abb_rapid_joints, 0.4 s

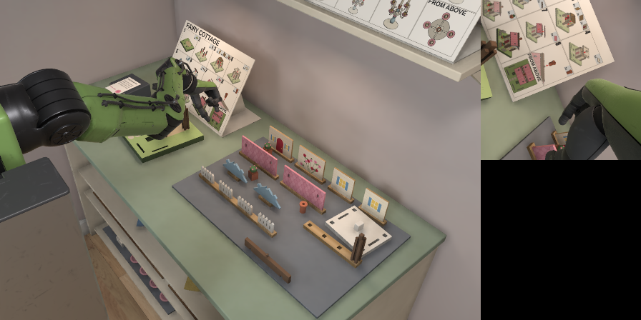R joints 27 48 47 -67 36, 419 -710 1000, -36 -20 -91, 44 -90 2, 26, tips 15 19 124, 15 76 126, 6 44 74, -10 40 66. Torso joints 874. Base. Camera -643 -25 1859, 61 -46 -64, -60 -80 1
MoveAbsJ [26.8,48.1,46.6,-66.8,35.7], vmax, fine, tool0;
g_MoveTo 25.9;
Set_thumb [14.7,18.9,124.2];
Set_index [15.4,75.7,125.8];
Set_middle [5.8,43.9,74.0];
Set_ring [-10.0,40.0,65.9];
Set_torso [874.5];
Set_base [0.0,0.0,0.0];

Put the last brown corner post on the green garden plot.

MoveAbsJ [26.5,48.2,47.0,-67.1,35.8], vmax, fine, tool0;
g_MoveTo 25.7;
Set_thumb [14.8,18.7,124.3];
Set_index [15.2,75.7,125.7];
Set_middle [5.7,44.0,74.2];
Set_ring [-9.9,40.1,65.8];
Set_base [-113.1,9.1,-9.5];
